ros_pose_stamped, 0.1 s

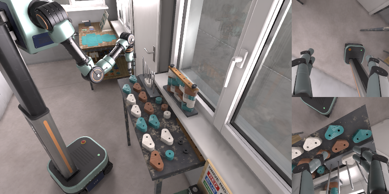R 479 -290 167, 7 -1 -100, 84 55 5, 63, tips 0 -41 146, 12 39 147, -12 39 147. L 424 327 176, 0 0 -100, 0 -100 0, 126, tips 0 75 145, 12 -74 147, -12 -74 147. Base. Camera -295 -1039 782, 61 49 -62, 62 -78 0
right_pose: {position: {x: 0.4795, y: -0.2899, z: 0.1672}, orientation: {x: 0.476, y: 0.878, z: 0.011, w: 0.036}}
right_gripper: {position: 0.0630}
right_thumb: {thumb_x: 0.0000, thumb_y: -0.0407, thumb_z: 0.1457}
right_index: {index_x: 0.0115, index_y: 0.0395, index_z: 0.1466}
right_middle: {middle_x: -0.0115, middle_y: 0.0394, middle_z: 0.1468}
left_pose: {position: {x: 0.4240, y: 0.3269, z: 0.1761}, orientation: {x: 1.000, y: 0.000, z: 0.000, w: 0.000}}
left_gripper: {position: 0.1261}
left_thumb: {thumb_x: 0.0000, thumb_y: 0.0751, thumb_z: 0.1454}
left_index: {index_x: 0.0115, index_y: -0.0741, index_z: 0.1465}
left_middle: {middle_x: -0.0115, middle_y: -0.0741, middle_z: 0.1465}
base: {forward: 0.0000, left: 0.0000, turn_left: 0.000}

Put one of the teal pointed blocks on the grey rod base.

right_pose: {position: {x: 0.4723, y: -0.2859, z: 0.1573}, orientation: {x: 0.548, y: 0.836, z: 0.011, w: 0.028}}
right_gripper: {position: 0.0632}
right_thumb: {thumb_x: 0.0000, thumb_y: -0.0410, thumb_z: 0.1457}
right_index: {index_x: 0.0115, index_y: 0.0398, index_z: 0.1467}
right_middle: {middle_x: -0.0115, middle_y: 0.0397, middle_z: 0.1468}
left_pose: {position: {x: 0.4242, y: 0.3270, z: 0.1760}, orientation: {x: 1.000, y: 0.000, z: 0.000, w: 0.000}}
base: {forward: 0.0000, left: 0.0001, turn_left: 0.000}
